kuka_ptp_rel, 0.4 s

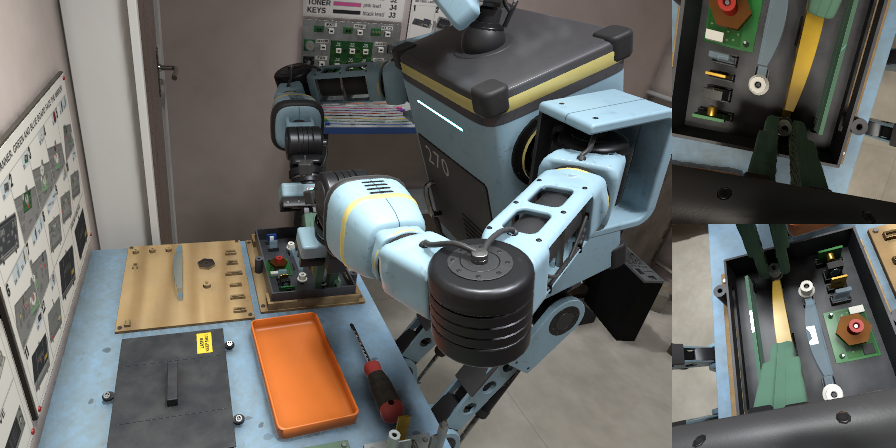R joints 98 45 -95 129 -107 44 -4, 360 -29 895, 2 65 -76, 100 -3 1, 0. L joints 104 39 -95 126 -102 70 -3, 368 79 885, -1 -26 -96, -100 2 0, 12. Torso joints 430. Base. Camera 599 758 1399, -30 -82 -48, -95 29 9

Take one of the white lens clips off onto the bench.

R: PTP_REL {A1 0.09, A2 0.01, A3 0.06, A4 0.06, A5 0.03, A6 0.06, A7 0.04}
R: GRIP(0.4)
L: PTP_REL {A1 2.17, A2 0.04, A3 -0.12, A4 0.48, A5 1.93, A6 0.06, A7 0.31}
L: GRIP(0.0)
